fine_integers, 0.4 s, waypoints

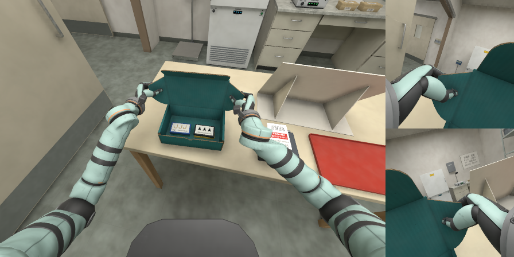R 578 -152 958, 77 53 -34, 61 -76 20, 0, tips 13 34 103, 17 44 105, 4 44 104. L 620 130 960, 58 -74 -34, -81 -55 -20, 0, tips 13 -33 104, 19 -43 104, 3 -43 106. Base. Head 0 45. Camera 153 0 1333, 59 0 -81, 0 -100 0
57774,-15157,95792,-22051,-9511,-16560,0,1346,3414,10338,1735,4384,10490,409,4438,10418,61968,13030,95968,19493,-12145,15121,0,1315,-3329,10391,1879,-4322,10442,342,-4302,10558,0,0,0,-10,7814

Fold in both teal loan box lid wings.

56952,-13945,95635,-24427,-6583,-17716,25,1598,5687,9211,1627,2756,9678,417,3728,10032,60902,12263,95814,22012,-9591,16467,0,1712,-5716,9197,1638,-2814,9642,421,-3193,9856,-2,-10,0,-12,7815
